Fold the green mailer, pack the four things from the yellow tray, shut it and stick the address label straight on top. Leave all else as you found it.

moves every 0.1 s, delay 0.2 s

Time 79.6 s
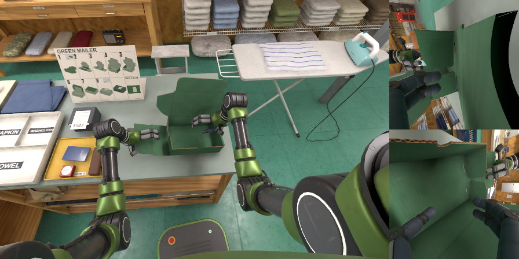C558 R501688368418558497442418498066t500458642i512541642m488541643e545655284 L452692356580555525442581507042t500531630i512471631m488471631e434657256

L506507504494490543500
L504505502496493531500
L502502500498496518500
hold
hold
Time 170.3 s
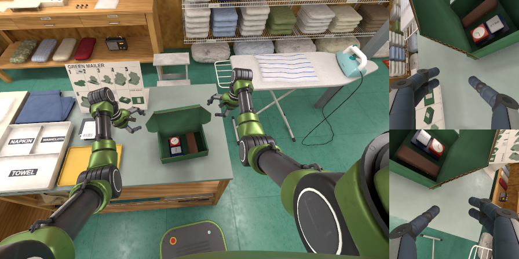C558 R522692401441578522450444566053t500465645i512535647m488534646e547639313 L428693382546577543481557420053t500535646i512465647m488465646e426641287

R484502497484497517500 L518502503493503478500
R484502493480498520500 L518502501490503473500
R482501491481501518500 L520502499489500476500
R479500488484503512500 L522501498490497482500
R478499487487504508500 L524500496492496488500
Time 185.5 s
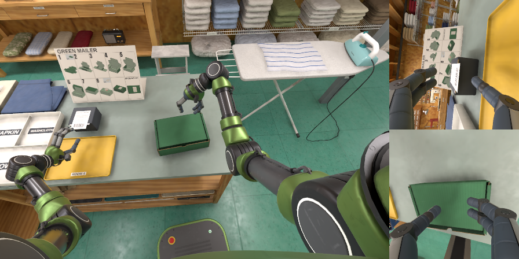C558 R489676385477597495595524521048t500467646i512531646m488531647e537642309 L352692359527516595502598482063t500541646i512461646m488461646e405650258

R500500498t500507500i500494500m500493500 L498506516497500500500t500493500i500507500m500507500
R498501497500501501500t500512500i500489500m500488500 L494512532495501500500t500488500i500512500m500512500
Rt500512500i500489500m500488500 L494514540495501501500t500488500i500512500m500512500
Rt500512500i500489500m500488500 L496513536t500488500i500512500m500512500
Rt500504499i500498500m500498500 L499508526t500494498i500504499m500504499
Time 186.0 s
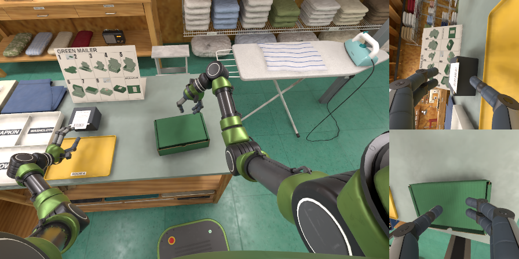C558 R489676386477597495595524521037t500473646i512527646m488526647e536642309 L351693364527518594502598480052t500535646i512466647m488466647e402647262

Rt500511496i500492498m500492497 L500503518t500497500i500502500m500502500
R502499498500500500500t500501500i500498500m500499500 Lt500495499i500503499m500504499
R502499498t500508497i500494498m500493498 L501499504t500488497i500510498m500510498
Rt500498502i500500501m500500501 Lt500499500i500501500m500501500
Rt500503499i500497499m500498499 Lt500493498i500506499m500505499
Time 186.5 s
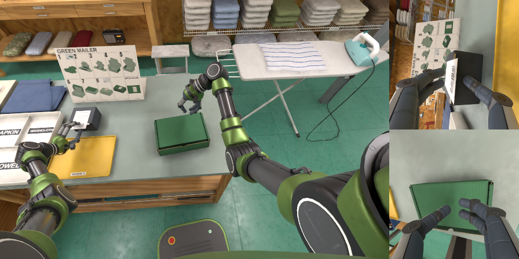C558 R489676385476597495595524520012t500486644i512516645m488515645e537643308 L350697375528521594501598478032t500524645i512475646m488475646e396640272

Rt500508497i500493498m500494498 Lt500506502i500497501m500497501
Rt500499501i500501501m500501501 Li500498501m500498501
Rt500502500i500498500m500498500 L501498499
Rt500493503i500504502m500504502
Ri500502501 L500498498
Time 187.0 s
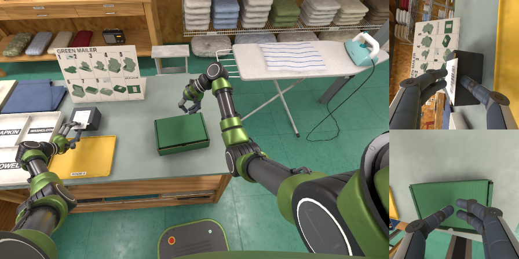C558 R489676385476597495595524520003t500492642i512511645m488510645e537643308 L350697375528521594501597478025t500521645i512479646m488479646e396639272

hold
hold
L501498499
hold
hold
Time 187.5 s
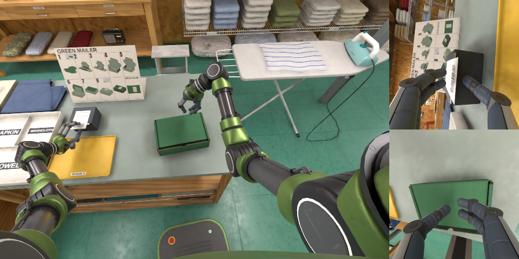C558 R489676385476597495595524520013t500485645i512514646m488514646e537643308 L350697375528521594501597478028t500524645i512478646m488478646e395639272

Lt500495500i500504500m500504500
hold
Lt500495500i500504500m500504500
Lt500495500i500504500m500505500
Lt500495500i500504500
Lt500495500i500504500m500505500
Lt500495500i500504500m500505500
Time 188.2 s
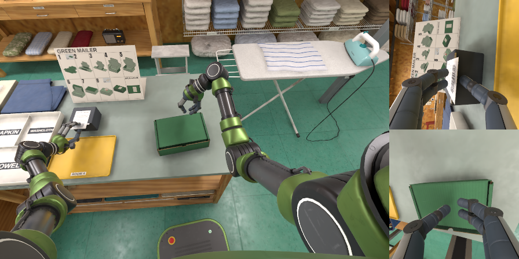C558 R489676385476597495595524520013t500485645i512514646m488514646e537643308 L350697375528521594501597478017t500517645i512483646m488483646e395639272

Lt500495500i500504500m500505500
Lt500495500i500504500m500505500
Lt500495500i500504500m500505500
Lt500495500i500505500m500505500
Li500505500m500502500
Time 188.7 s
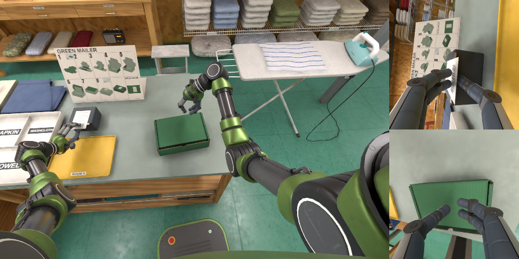C558 R489676385476597495595524520013t500485645i512514646m488514646e537643308 L350697375528521594501597478004t500510645i512488646m488489647e395639272

Li500505500m500500499
Li500501500m500503499
L502499495t500490495i500506497m500509496
L503498487t500482490i500512493m500516493
L503496478t500477486i500517491m500520491
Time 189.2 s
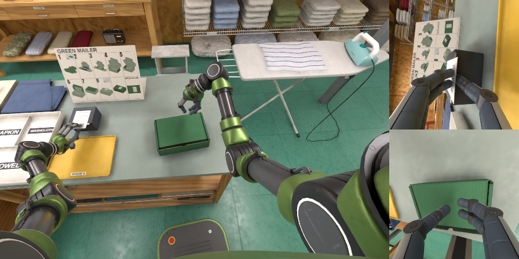C558 R489676385476597495595524520013t500485645i512514646m488514646e537643308 L350697375528521594501597478000t500507646i512492647m488490647e395639272

L504494470m500519491
L504479469t500480488i500518491m500520490
L506461471499500499500t500482490i500519490
L516449475499499499500t500484491m500521489
L533449478498499500500
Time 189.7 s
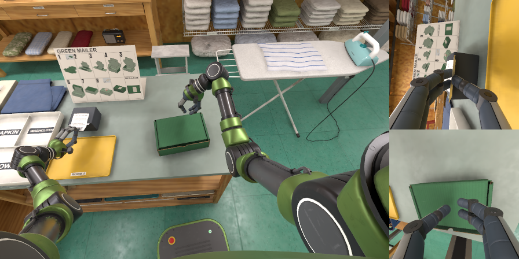C558 R489676385476597495595524520013t500485645i512514646m488514646e537643308 L350695367528521594501597477000t500502643i512492647m488491647e400645266

L551456480499498500500i500520490
L564464483499498500500
L571472485499497499500
L574479488
L576485490500498499500t500485492
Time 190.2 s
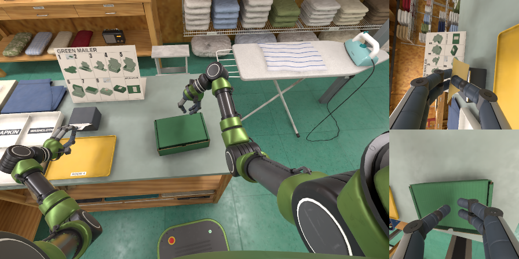C558 R489676385476597495595524520013t500485645i512514646m488514646e537643308 L363677358525524594502597475000t500502643i512492646m488492647e415654254

L576488493500498500500
L576491495500498500500
L575492497499498500500
L575495499499498499500
L574496500
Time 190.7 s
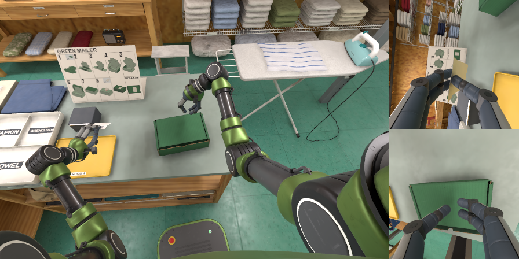C558 R489676385476597495595524520013t500485645i512514646m488514646e536643308 L393671355521525594503596473000t500503643i512492646m488492647e433660241

L575498501500498499500
L574499502
L574500503499498500500
L574500503
L574501504499499500500
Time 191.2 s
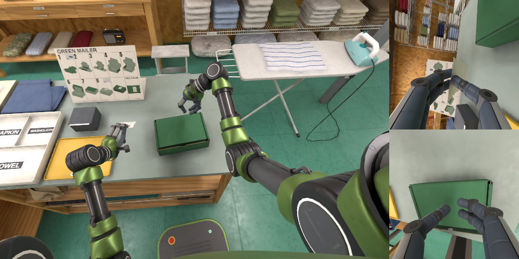C558 R489676385476597495595524520013t500485645i512514646m488514646e536643308 L423670356518527595505596472000t500503643i512492646m488492647e441660229

L574501504499499499500t500485493i500520489m500521489
L574503504499499499500
L574503505
L574506506
L573510509500500500500
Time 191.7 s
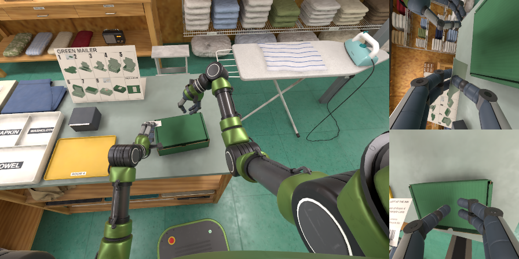C558 R489676385476597495595524520013t500485645i512514646m488514646e536643308 L456671358515529595506595470000t500503643i512492646m488492647e438660228

L561511508
L539508505
hold
hold
hold
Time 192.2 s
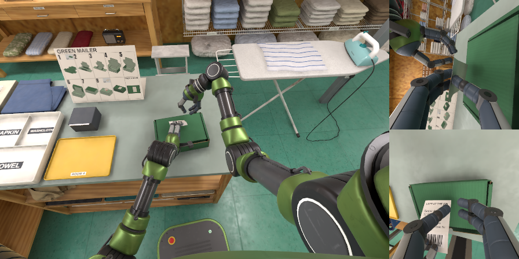C558 R488676385476597495595524520013t500485645i512514646m488514646e536643308 L480674361515529595506595470000t500503644i512492646m488492647e440660235

Lt500486493i500521488
hold
L500499499
R499499499 L499499499
L499500499
hold
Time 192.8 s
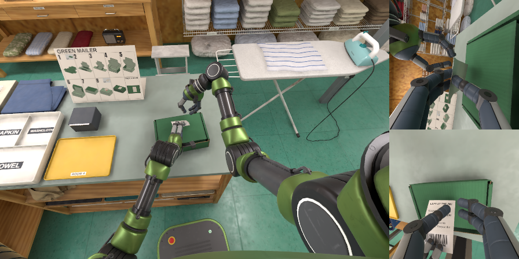C558 R488676385476597495595524520013t500485645i512514646m488514646e536643308 L481674361515529595506595470000t500503644i512492646m488492647e440660235

hold
hold
R504499500 L507503501500500497500
R507499500 L514506504501500494500
R504501499 L513511506500500494500
R497504497 L508515506499500496500t500487494m500522488
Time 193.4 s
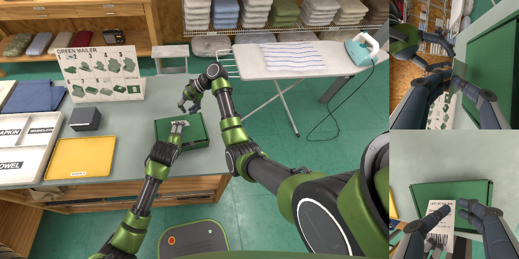C558 R488676385476597495595524520013t500485645i512514646m488514646e536643308 L481675361515529595507595470000t500503644i512492646m488492647e440660235

R487509494 L502516505496500497500
R480515491 L500516504493500498500
R475519489 L499516501490500498500
R474522489 L500516498487500497500
R478523491 L501515495485500497500
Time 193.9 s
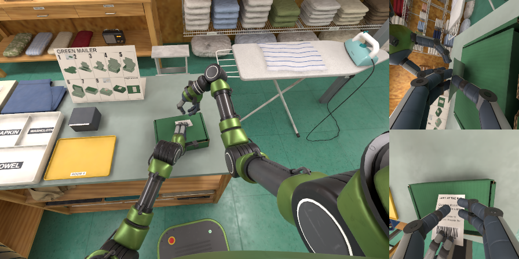C558 R486679384476597495595524520013t500485645i512514646m488514646e535643307 L484681364517531594512594467000t500503644i512492646m488492647e441660238

R483524493 L502514493484500497500
R490523495 L502509494488500498500
R495521497 L501505496
R499519498
R500516499
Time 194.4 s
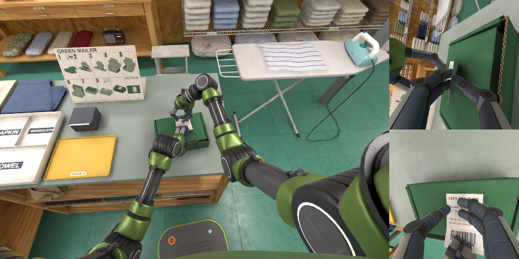C558 R478688381476597495595524520013t500485645i512514646m488514646e533644305 L485687362518547586516585450000t500503644i512492646m488492647e443660243

R501513498
R500511498i500503502m500503501
Ri500505503m500504503
Ri500507504m500506504
Ri500508505m500507504 Li500522487
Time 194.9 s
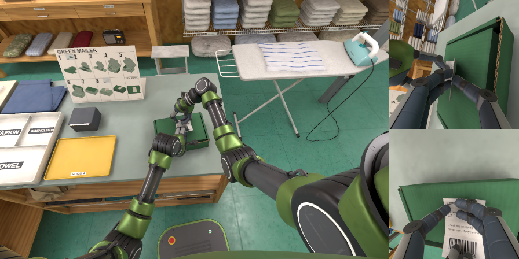C558 R478693382476597496595524520009t500485645i512510644m488510644e532645305 L485688363518549585516584448000t500504644i512492646m488493647e442659244

Ri500510505m500509504
Ri500511505m500510505
Ri500512506m500511505
Ri500513506 Lt500493497i500511495m500511495
Ri500513506m500512505 Lt500499500i500501500m500501500
Ri500514506m500512505 Lt500502500i500498500m500498500
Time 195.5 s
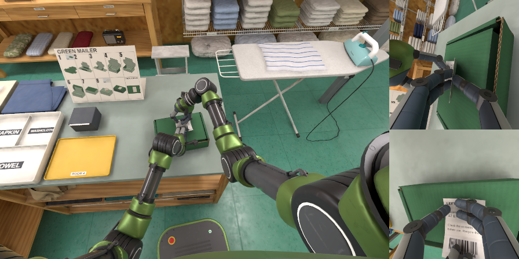C558 R478692382476597496595524520009t500485645i512510644m488511644e532645306 L485688363518549585516584448000t500504644i512492646m488493647e442659244

Ri500515506m500513505 Lt500503500i500497500m500497500
Ri500515506m500513505 Lt500504499i500496499m500497499
Ri500516506m500514505 Lt500510500i500492500m500493499
Ri500516506 Lt500514500m500492499
Ri500517506m500515505 Lt500514501m500494500
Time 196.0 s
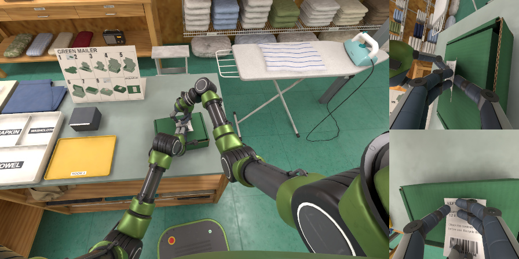C558 R478692382476597496595524520010t500485645i512511645m488512646e532645306 L485688363518549585516584448000t500507644i512489646m488490647e443659245

Lt500511501
Ri500518506m500515505 Li500499500
Rm500515505 L500498498
Rm500516505 L499496494t500501500
Ri500519505 L498494488t500499500
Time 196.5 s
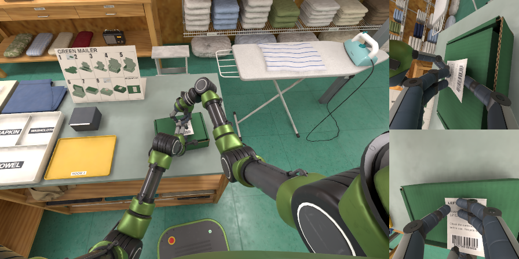C558 R478692382476597496595524520011t500485645i512512646m488513646e532645306 L485688363518549585516584448024t500524645i512483646m488483646e443659245

L497492482t500497500
Rm500517505 L496489475t500496499
Ri500520506 L495484468t500495499
Rm500518505 L486482463500501500500t500494498
Ri500521506 L470483461503500500500t500494498
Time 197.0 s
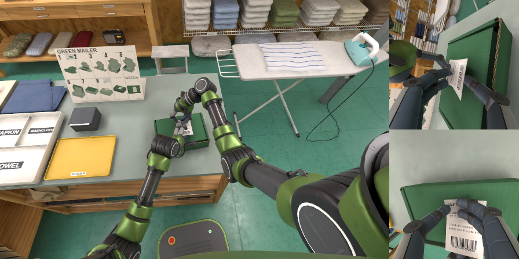C558 R478692381476597496595524520011t500485645i512513646m488513646e533645305 L484685359518548586516585449024t500524647i512483646m488483646e442660241

Rm500518505 L454486465505500501500t500495498
L443488472506500501500t500497499
L437488482505500501500
L435488491
Ri500521505 L434487498502499501500
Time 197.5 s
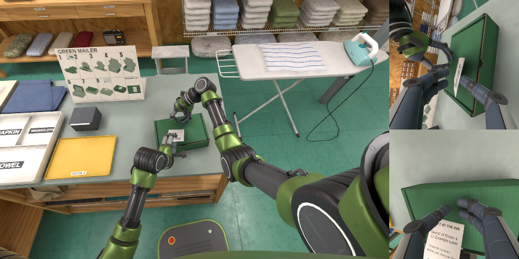C558 R478692383476597496595524520013t500485645i512514647m488515647e532644307 L471679346518545588515587452018t500518645i512483646m488483646e437660226

L434487503t500500501
L445489504t500501501
L465493504
Rm500516504 L484498502t500501500
Lt500501500
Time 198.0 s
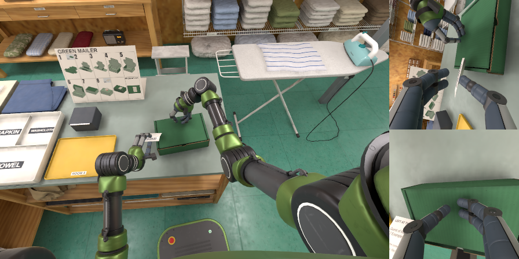C558 R477692383476597496595524520013t500485645i512514647m488515647e533644306 L445674344518542589515588455017t500517645i512483646m488483646e441659221

Lt500501500
L500500501500500500500t500501500
Rm500515504 Lt500501500
Ri500521504
hold
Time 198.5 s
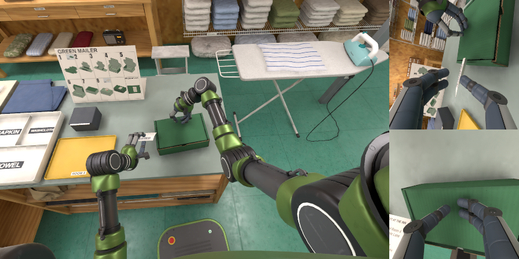C558 R477692383476597496595524520013t500485645i512514647m488515647e533644306 L441673345518542589515588455019t500519645i512483646m488483646e441659222

R502512498
R502507498 L501497501
R502500498i500521505 L503493503
R503492498 L514488509500498500500
R505484499m500513504 L527486516500495500500
R512475503i500514503m500507502 L538487520500494500500
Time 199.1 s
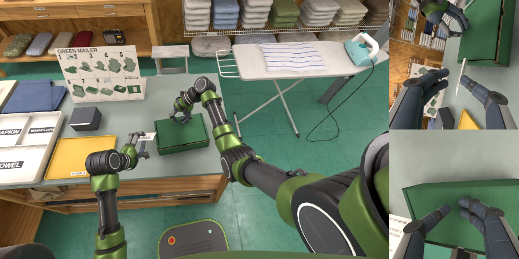C558 R477691382476597496595524520017t500485645i512518648m488518648e533644306 L441672345518542589515588455019t500519645i512483646m488483646e442659222

R520466508i500503500m500494498 L543491521501494500500
R529463510i500486497m500488496 L544494521501494500500
R534467510i500482496m500488496 L544497521500495499500
R527478507 L545498522500495499500
Ri500492498m500496499 L545501522500496500500
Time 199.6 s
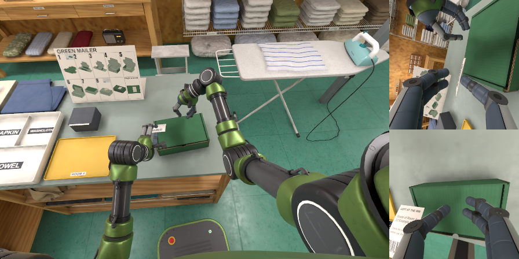C558 R484680384476597495595524520022t500485645i512526650m488520648e534644306 L455668352510542590519588457019t500519645i512483646m488483646e439660228

R506496501 L545503520500496500500
L545504518500497500500
L545507516
L543509514
L531508509
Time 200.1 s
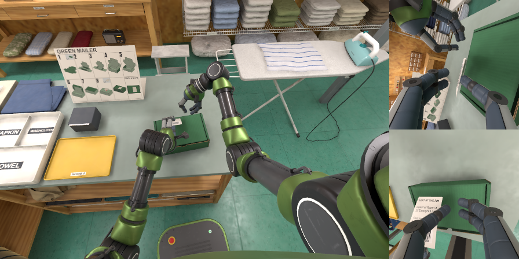C558 R489676385476597495595524520013t500485645i512515647m488515647e536643308 L474669361505542591521588458019t500519645i512483646m488483646e441660240

Lt500499500
hold
L501500499
hold
hold
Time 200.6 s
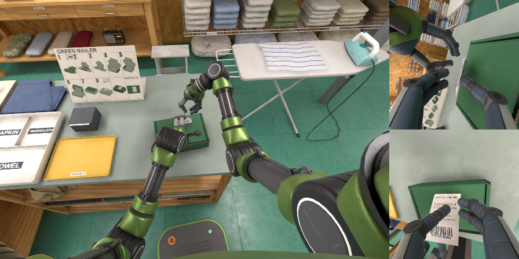C558 R489676385476597495595524520013t500485645i512515647m488515647e536643308 L483671364504542591522588458019t500519645i512483646m488483646e444659245

Lt500500501
R499500498 L499503499
R496501496 L498509498
R492503495 L499516496499500500500
R488506494 L500519492498500499500t500501499
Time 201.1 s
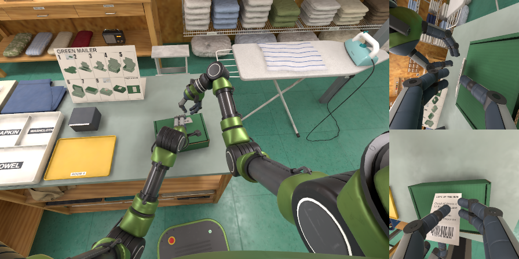C558 R489676385476597495595524520013t500485645i512515647m488515647e536643308 L483672364505542591521588458019t500519646i512483646m488483646e444659245

R483511493 L501523490494500498500
R479516492 L502526488490500498500
R477521491 L502528489487500497500
R479524491500501500500 L502529491486500497500
R483525491 L501524494488500497500
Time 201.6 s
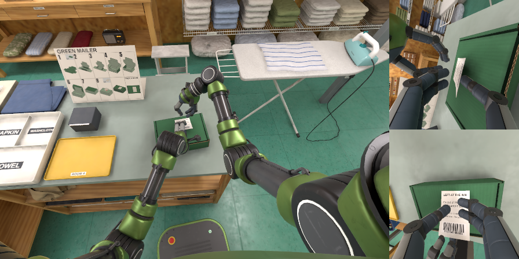C558 R483680383476597495595524520013t500485645i512515647m488515647e535644307 L484681362505548587523585452019t500519645i512483646m488483646e444659244

R489525493
R494523495
R498521497 Lt500499500
R500516498
R500511499
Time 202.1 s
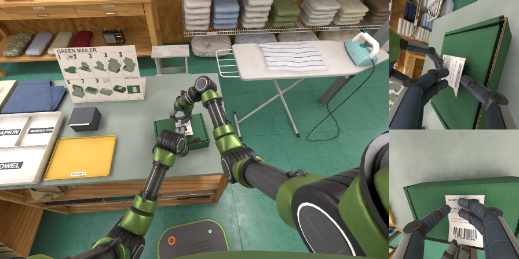C558 R478690380476597495595524519013t500485645i512515647m488515647e533645304 L484688359507559581525577442020t500520645i512483646m488483646e444659246

R499506498m500502501
R499498497i500504502m500504502
R499493492i500505502m500505503
R502490483i500505502
R504491475m500502501
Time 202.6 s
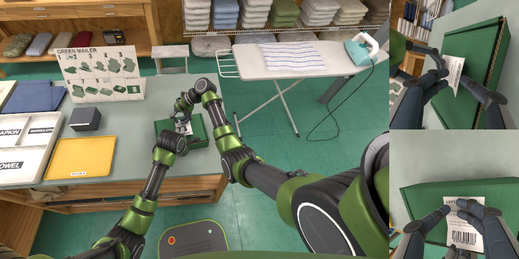C558 R478691380476597495595524519012t500485645i512513646m488514646e533645304 L484688360507559581525577442019t500518645i512483646m488483646e444659246

R506496471i500501500m500499500
R505505474i500499499m500499499 Lt500501500
R504513483
R502514492i500499500
R501511497
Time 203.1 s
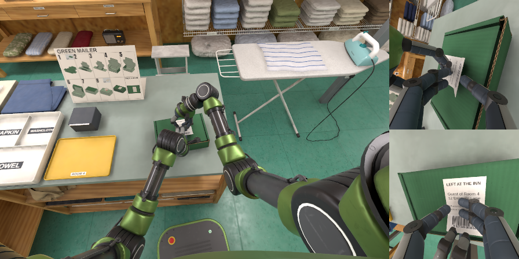C558 R479691372476597495595524519014t500485645i512515646m488515647e535650296 L484688360507559581525577442019t500519645i512483646m488483646e444659246

Rm500501501
hold
Ri500504503m500503502
Ri500505503m500504502
Rm500505503
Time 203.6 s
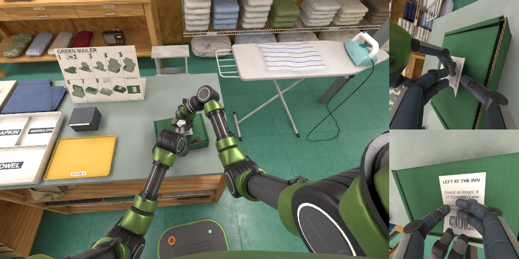C558 R480692371476597496595524519010t500485645i512511645m488512645e535651295 L484688360507559581525577442019t500519645i512483646m488483646e444659247

Ri500507504m500506503
Rm500507503
Ri500508504m500507503
Ri500508504m500508503 L499500500
Ri500509505m500508504 L498501500
Ri500509505m500508504
Ri500510505m500509504
Ri500510504
Ri500511504m500509503
